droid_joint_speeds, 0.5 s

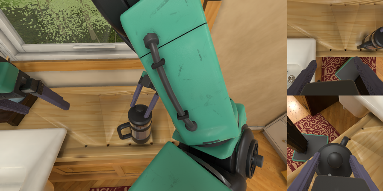R joints 149 -11 125 135 49 79 2, 307 -255 216, 0 57 -82, 100 0 0, 62. L joints 123 31 -82 118 111 -84 51, 393 -30 369, 26 -22 -94, -64 -77 0, 80. Torso joints 851. Camera 107 -59 598, 46 -50 -74, -73 -68 0

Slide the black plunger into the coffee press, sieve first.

[0.13, -0.05, -0.23, -0.19, -0.24, 0.31, 0.12, 0.22, 0.00, 0.00, 0.00, 0.00, 0.00, 0.00, 0.00, 0.00, 0.000]
